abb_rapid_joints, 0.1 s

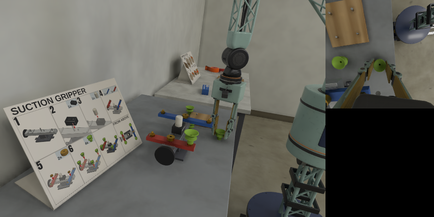R joints 66 45 134 1 1 129, 252 -495 40, 0 0 -100, 26 96 0, 45. Torso joints 240. Base. Camera 1178 -485 500, -88 -28 -38, -33 94 6
MoveAbsJ [65.8,44.7,134.4,0.9,0.8,128.6], vmax, fine, tool0;
g_MoveTo 45.2;
Set_torso [240.0];
Set_base [0.0,0.0,0.0];

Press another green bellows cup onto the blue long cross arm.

MoveAbsJ [65.8,44.7,134.3,1.1,0.8,128.4], vmax, fine, tool0;
g_MoveTo 42.1;
Set_base [0.0,0.1,0.0];
